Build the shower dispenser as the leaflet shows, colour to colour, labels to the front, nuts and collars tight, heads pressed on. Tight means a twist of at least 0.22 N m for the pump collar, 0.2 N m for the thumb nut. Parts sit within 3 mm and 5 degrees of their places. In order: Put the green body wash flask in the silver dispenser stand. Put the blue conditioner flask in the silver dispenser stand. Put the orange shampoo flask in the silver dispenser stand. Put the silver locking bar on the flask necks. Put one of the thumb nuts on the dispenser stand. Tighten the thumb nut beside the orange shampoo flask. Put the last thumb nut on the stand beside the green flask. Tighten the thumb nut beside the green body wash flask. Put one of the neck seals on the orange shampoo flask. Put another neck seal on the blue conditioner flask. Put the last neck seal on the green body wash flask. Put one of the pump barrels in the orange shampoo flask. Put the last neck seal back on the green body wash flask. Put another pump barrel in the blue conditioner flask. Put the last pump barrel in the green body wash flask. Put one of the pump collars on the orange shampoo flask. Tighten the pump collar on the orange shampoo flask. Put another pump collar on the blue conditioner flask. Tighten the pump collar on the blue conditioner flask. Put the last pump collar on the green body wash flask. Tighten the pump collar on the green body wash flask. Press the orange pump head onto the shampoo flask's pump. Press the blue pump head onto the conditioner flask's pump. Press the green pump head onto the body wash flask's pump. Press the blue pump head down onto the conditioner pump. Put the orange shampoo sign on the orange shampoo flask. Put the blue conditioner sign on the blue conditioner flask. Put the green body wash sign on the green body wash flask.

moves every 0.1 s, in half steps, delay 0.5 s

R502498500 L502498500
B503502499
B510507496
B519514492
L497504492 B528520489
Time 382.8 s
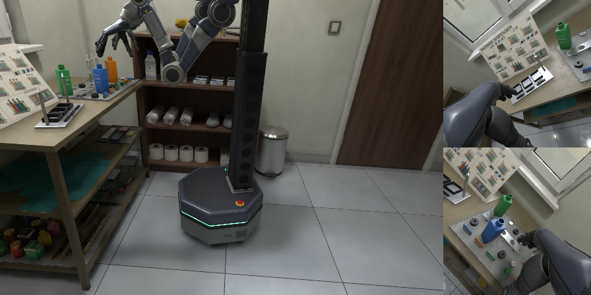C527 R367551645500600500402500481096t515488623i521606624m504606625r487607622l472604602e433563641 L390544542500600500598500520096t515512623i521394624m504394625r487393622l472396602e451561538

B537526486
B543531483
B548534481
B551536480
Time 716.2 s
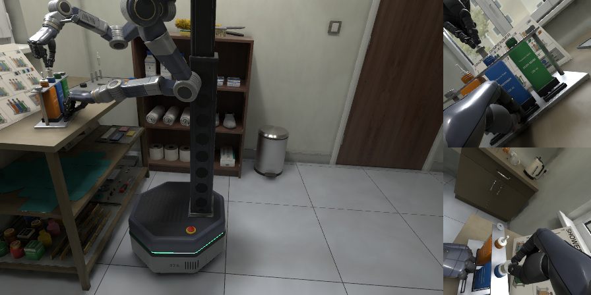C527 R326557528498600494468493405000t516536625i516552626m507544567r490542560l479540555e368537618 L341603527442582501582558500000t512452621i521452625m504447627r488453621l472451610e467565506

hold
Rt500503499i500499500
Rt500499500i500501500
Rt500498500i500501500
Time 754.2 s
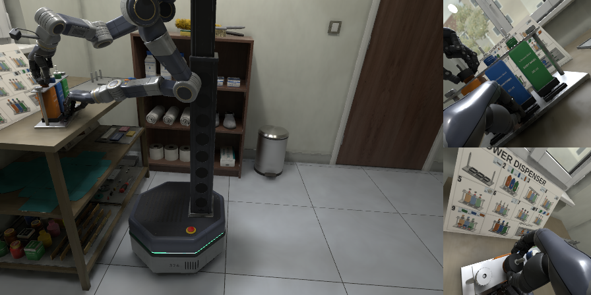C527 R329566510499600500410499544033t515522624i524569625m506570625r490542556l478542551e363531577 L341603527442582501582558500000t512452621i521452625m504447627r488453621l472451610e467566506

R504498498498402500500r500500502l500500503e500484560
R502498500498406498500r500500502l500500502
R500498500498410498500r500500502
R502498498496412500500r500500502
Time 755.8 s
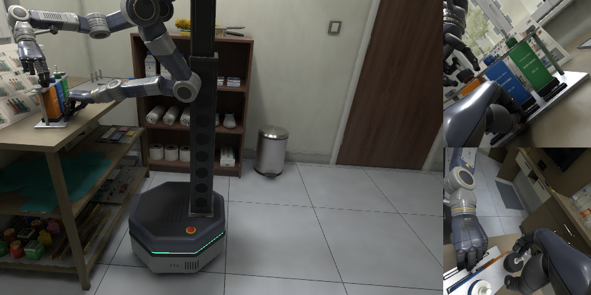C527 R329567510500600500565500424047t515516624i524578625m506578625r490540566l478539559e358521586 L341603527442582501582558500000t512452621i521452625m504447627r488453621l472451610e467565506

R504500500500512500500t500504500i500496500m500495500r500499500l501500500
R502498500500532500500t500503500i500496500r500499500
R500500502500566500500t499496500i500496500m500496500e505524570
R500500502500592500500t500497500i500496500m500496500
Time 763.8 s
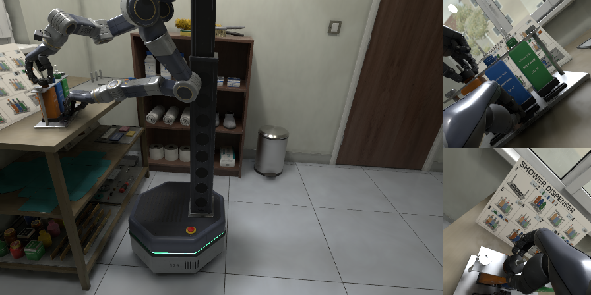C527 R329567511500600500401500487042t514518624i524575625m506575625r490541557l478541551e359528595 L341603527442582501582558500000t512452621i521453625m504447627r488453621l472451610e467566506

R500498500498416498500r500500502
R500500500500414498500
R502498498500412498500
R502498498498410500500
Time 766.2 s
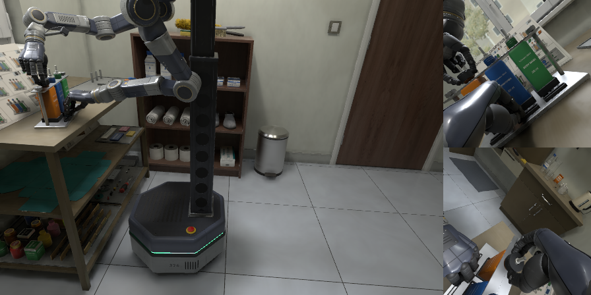C527 R329568511499600500508500400029t514524624i524569625m506569625r490540565l479539559e359526605 L341603527442582500582558500000t512452621i521452625m504447627r488453621l472451610e467565506

R500500498500590500500t504521494i498487497m500489497r500500497l500500498
R500500498500596500500t504519495i499489498m500491497r500501497l500500498e493498432
R500498498500598500500t503517496i499490498l500501498
R500498500502598500500t503515496i499491497m500493497r500501498l500501498e498494408
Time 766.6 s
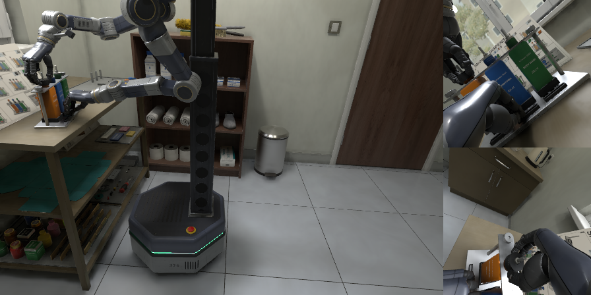C527 R329568511500600500446500416027t514526624i524569625m506568625r490540562l479539556e360526608 L341603527442582501582558500000t512452621i521453625m504447627r488453621l472451610e467566506

R500498500502598500500t503513497i499493498m500494498r499501498
R500498500502598500500t503512497i499494498m500495498l500501499
R500498500502598500500r499501499e520490399
R502498500502590500500t503515496i499493498r500502499
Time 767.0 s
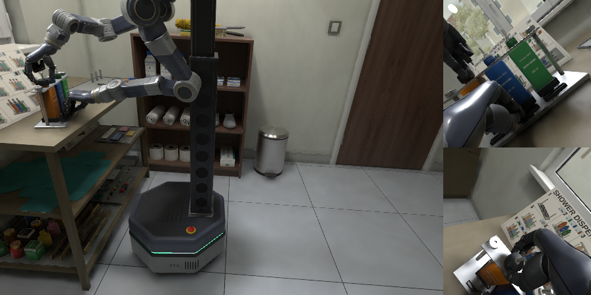C527 R329568510500600499405500469028t515525624i524568626m506567625r490541558l479540553e359526595 L341603527442582500582558500000t512452621i521453625m504447627r488453621l472451610e467565506

R502498500502554500500t504518496i499493498m500494498
R502498502502518500500t506519495i499492498m500492497
R502498502t507520495i498491498m500491497
hold
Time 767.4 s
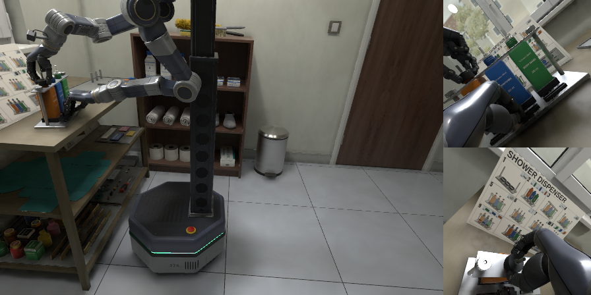C527 R329568510500600499409500541028t514524624i524568625m506567625r490542556l478541551e361526574 L341603527442582501582558500000t512452621i521453625m504447627r488453621l472451610e467566506

Rt505514497i499493498m499494498
R500498500500498500500t501504499i500498499m500498499
R500498500500486500500t500499500i500501500m500501500
R500498502500452500500t500498500i500502500m500502500
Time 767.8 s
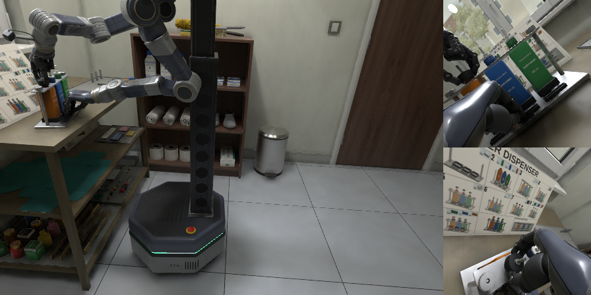C527 R329568510500600500427500568028t513525624i524568625m507568625r490543556l478542551e363525568 L341603527442582501582558500000t512452621i521453625m504447627r488453621l472451610e467566506

R500500502500422500500t500497500i500503500m500504500e478504575
R502500502500412500500t500496500i500505500m500505500
R504500502500418500500t501492500i500508500m500508500r500499502l500499504
R504500502500450500500r500498506l500499503
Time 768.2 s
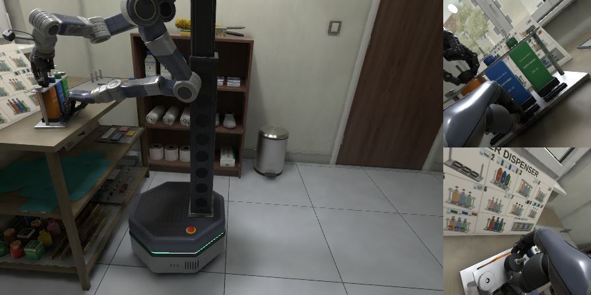C527 R329568510500600500425500567029t513524624i524568625m506568625r490543556l478542551e363525569 L341603527442582501582558500000t512452621i521452625m504447627r488453621l472451610e467566506

Rt502497500r500498504l501498506
R502498498m500501500r500498506l501499504
Rr500499505l500500503
Rr500499505l500500502
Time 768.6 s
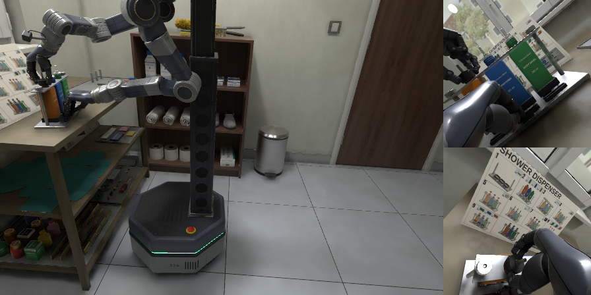C527 R329567510500600500401500516038t513520624i524573625m506573625r490543556l478542551e359527586 L341603527442582501582558500000t512452621i521453625m504447627r488453621l472451610e467566506

Rt500501500i499499500m500499500l500499502
R502500500t500510500i499491500m500491500
R504498498500502500500t500512500i500488500m500488500
R504498498500504500500t500508500i500492500m500492500e497492494
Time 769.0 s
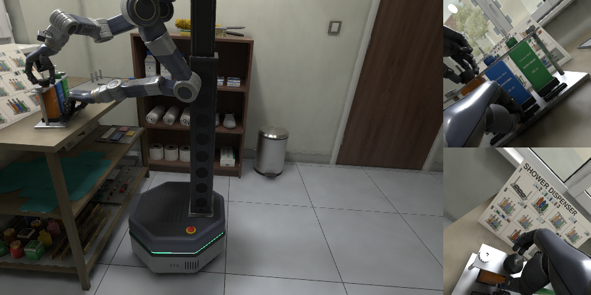C527 R329568510500600500400500502048t515515624i524578625m506578625r490541562l479539557e359527588 L341603527442582501582558500000t512452621i521453625m504447627r488453621l472451610e467566506

R502498500500506500500t501508498i500497499m500497498r500500499l501501499
R502498500500514500500t502520494i499493497m499492496r500500497l501501498
R502498500500524500500t503531489i498486496m499487494l501501497
R500498500500528500500t503530489i498485496m499486495r500500497
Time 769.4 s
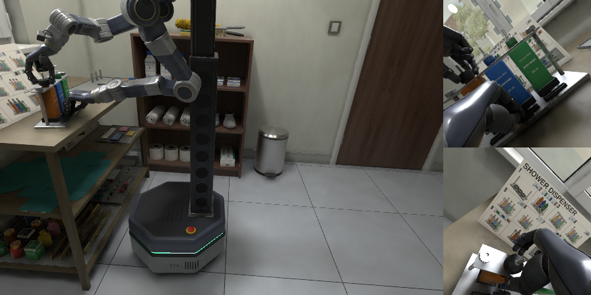C527 R329568510500600500400500503038t515520624i523573625m506573625r490540566l478539559e359527587 L341603527442582501582558500000t512452621i521453625m504447627r488453621l472451610e467566506

R500498500500530500500t505530489i498484496m500484494r500500497l500500498
R500498502500532500500t506530489m500483494r500500497l500500498
R500498502500532500500t507531489r500500497l500500498
R502498502500530500500t508530489m499484494r500500497l501501498
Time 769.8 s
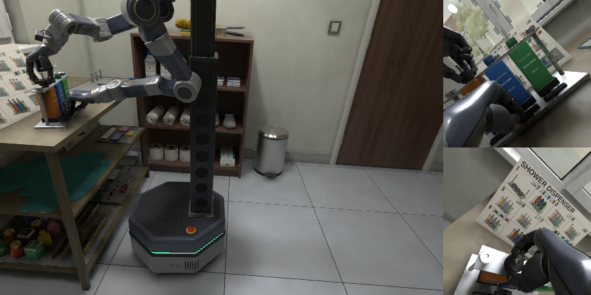C527 R329567510500600500401500511028t514526624i524569625m506569625r490540564l479540558e359526584 L341603527442582500582558500000t512452621i521453625m504447627r488453621l472451610e467566506

R502498502500530500500t509529490i497487496m499485494l500501498e505492471
R500498502500530500500t510526491i497489496m499486495r500501497l500501498
R502498502502530500500t510524493i497490497m499487496l500500498
R502498502502532500500t511523493m499488496l500501498
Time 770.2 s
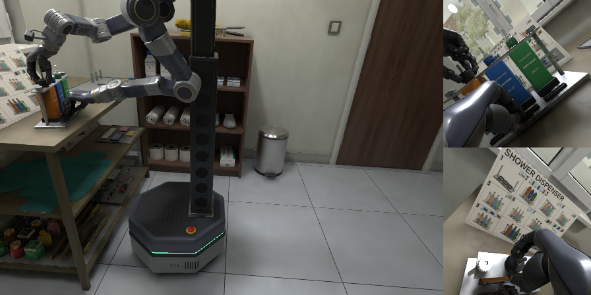C527 R329567510500600500406500533027t511526624i525567625m506569625r490540561l479540555e360526578 L341603527442582501582558500000t512452621i521453625m504447627r488453621l472451610e467566506

R500498504500532502500t511522494r500501499
R500498504500524502500t512522494i498490498
Ri498491498m500488496r499502499
Rt513522494m500489496
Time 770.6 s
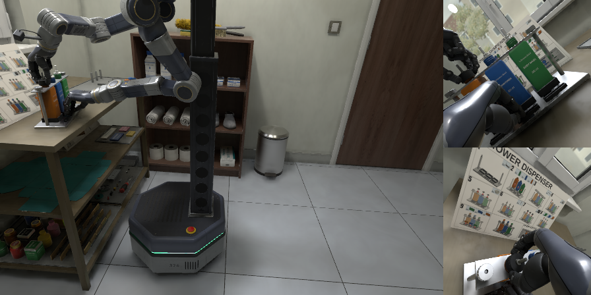C527 R329567510500600500415500553027t510526624i524567625m506569625r490540558l478541552e362525572 L341603527442582501582558500000t512452621i521453625m504447627r488453621l472451610e467566506

hold
Rt510521494m500490497
R502500502500500500500t504510498i499496499m500495499
R504500502500496500500t499500500i500501500m500501500
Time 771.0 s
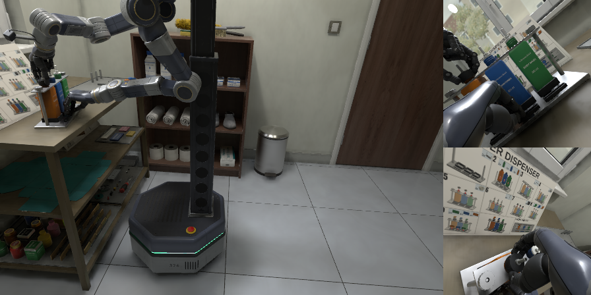C527 R329567510500600500427499568028t510525624i524567625m506569625r490541556l478542551e363525568 L341603527442582501582558500000t512452621i521453625m504447627r488453621l472451610e467566506

R504500502500470500500t499498500i500502500m500501500
R502500502500436500500t499497500i500503500m500503500e480504562
R502500502500416498500t499497500i500503500m500504500
R502500502500410498500t500492500i500508500m500508500r500499502l500499502e483504588
R504500502500432500500t501493500m500506500r500499504l500499503
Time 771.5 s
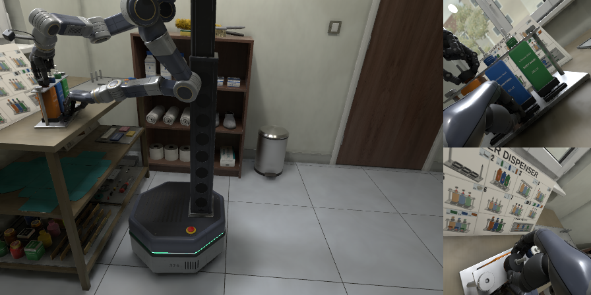C527 R329567510500600500426499568028t514525624i524568625m506569625r490543556l478542551e363525568 L341603527442582501582558500000t512452621i521453625m504447627r488453621l472451610e467566506

R504498500498470500500t502496500r501497505l501498506
R502498498498494500500r500499506l500499504
Rl500500503
Rr500501503l500500502
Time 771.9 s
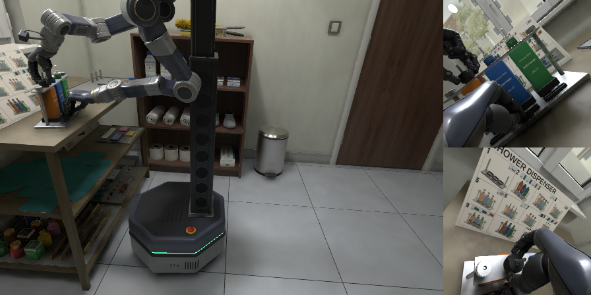C527 R329567511500600501403500524036t513521624i524571625m506573625r490542556l478542551e359526584 L341603527442582501582558500000t512452621i521453625m504447627r488453621l472451610e467566506

Rr500500502
Rt500505500i499495500m500495500r500500502l501499502
R500498498t500512500i499488500m500488500l501499502
R500498496500502500500t500506500i500494500m500494500r500500501
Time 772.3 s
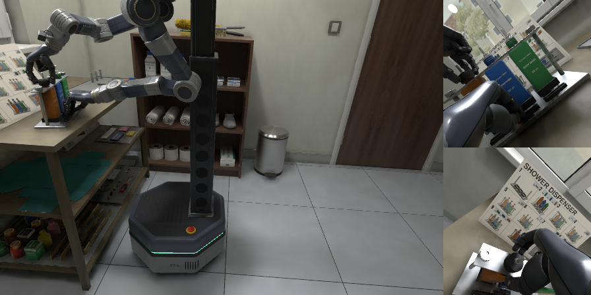C527 R329567511500600500400500502047t514516624i524577625m506578626r490540562l478540556e359527588 L341603527442582501582558500000t512452621i521453625m504447627r488453621l472451610e467566506

R500498498500506500500t501510498i500496499m500496498r500500499l500500499
R500500500500510500500t502521494i499492497m500491496r500500497l500500497
R500500500500518500500t503532489i498485496m500485494l501500497
R500498500500528500500t503531489i498485496m499485495r500500497l501501497
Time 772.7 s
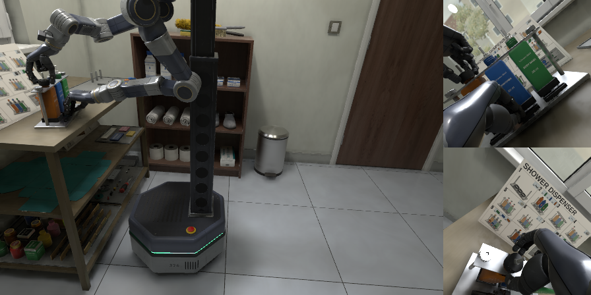C527 R329567510500600500400500503037t515520624i524573625m506573626r490540565l479539559e359526588 L341603527442582501582558500000t512452621i521453625m504447627r488453621l472451610e467566506

R500498500500530500500t504531489i498485496m499485495r500500497e503494470
R500498500500530502500t505531488m499484494l500500498
R502498502500530502500t507531488r500500497l500500498
R502498502500530500500m500484494l500500498
